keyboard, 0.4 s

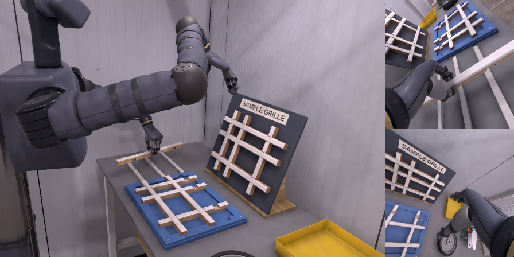R 82 220 1036, 0 100 0, 97 0 26, 96, tips 15 -12 123, 21 106 124, 4 106 125, -13 107 122, -28 104 102. L -188 645 1484, -1 100 1, -68 -1 74, 17, tips 15 -30 124, 24 -62 125, 6 -62 125, -10 -43 56, -22 -42 51. Camera 712, 1 33 95, 100 -3 0

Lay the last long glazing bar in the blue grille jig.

L> d48 s80 q19 x15
